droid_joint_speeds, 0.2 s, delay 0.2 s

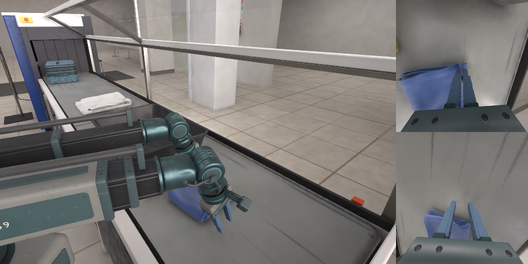R joints 63 25 25 9 -73 -118, 320 -618 39, 26 -20 -94, -77 55 -33, 30. L joints -57 174 175 -8 -70 -68, 525 -515 43, 29 -22 -93, 75 -55 37, 4. Torso joints 526. Camera -139 -611 529, 90 13 -42, 13 -99 -1

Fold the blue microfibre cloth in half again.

[0.00, 0.000, 0.000, 0.00, 0.00, 0.00, 0.63, 0.02, 0.019, 0.019, 0.06, -0.13, -0.04, 0.98, 0.000]
